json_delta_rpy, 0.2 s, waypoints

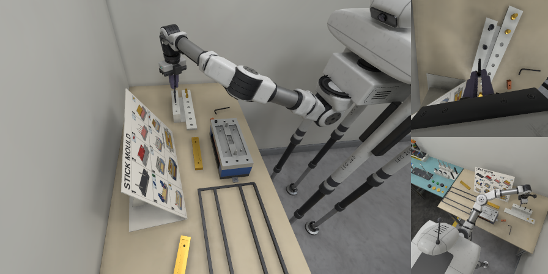R 788 -312 1030, 0 0 -100, -88 -48 0, 11. Base. Camera 813 497 1564, -16 -65 -74, -98 18 5

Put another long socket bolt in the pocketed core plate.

{"arm": {"position": {"x": -1.1, "y": 1.5, "z": 2.9}, "rotation": {"roll": 0.0, "pitch": 0.0, "yaw": 1.2}, "grip": 0.00}, "base": {"forward": 0.1, "left": -0.1, "turn_left": 0.0}}
